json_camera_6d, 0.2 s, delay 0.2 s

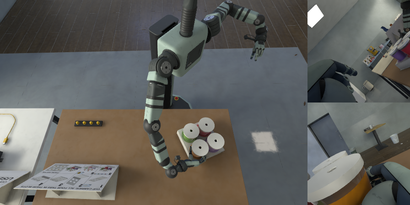R 262 288 980, 44 -68 58, 90 36 -26, 74, tips 12 -5 105, 18 83 106, 3 80 106, -11 78 103. L 659 -288 1092, -14 90 40, 25 -36 90, 61, tips 13 11 103, 13 -89 104, 6 -36 62, -8 -34 56. Base. Camera 1106, -5 -48 -87
{"right": {"position": [0.262, 0.288, 0.980], "rotation": [0.038, -0.635, -0.772, 0.896, 0.364, -0.255], "gripper": 0.074, "thumb": [0.012, -0.005, 0.105], "index": [0.018, 0.083, 0.106], "middle": [0.003, 0.080, 0.106], "ring": [-0.011, 0.078, 0.103]}, "left": {"position": [0.659, -0.288, 1.092], "rotation": [-0.957, -0.231, 0.177, 0.253, -0.359, 0.898], "gripper": 0.061, "thumb": [0.013, 0.011, 0.103], "index": [0.013, -0.089, 0.104], "middle": [0.006, -0.036, 0.062], "ring": [-0.008, -0.034, 0.056]}, "base": [0.000, 0.000, 0.000]}

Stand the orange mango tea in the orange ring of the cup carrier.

{"right": {"position": [0.262, 0.288, 0.981], "rotation": [0.040, -0.632, -0.774, 0.896, 0.365, -0.252], "gripper": 0.077, "thumb": [0.012, -0.006, 0.104], "index": [0.017, 0.084, 0.106], "middle": [0.003, 0.082, 0.106], "ring": [-0.011, 0.079, 0.103]}, "left": {"position": [0.659, -0.288, 1.092], "rotation": [-0.957, -0.230, 0.178, 0.254, -0.359, 0.898], "gripper": 0.060, "thumb": [0.014, 0.010, 0.103], "index": [0.013, -0.089, 0.104], "middle": [0.006, -0.036, 0.062], "ring": [-0.008, -0.034, 0.056]}, "base": [0.000, 0.000, 0.000]}
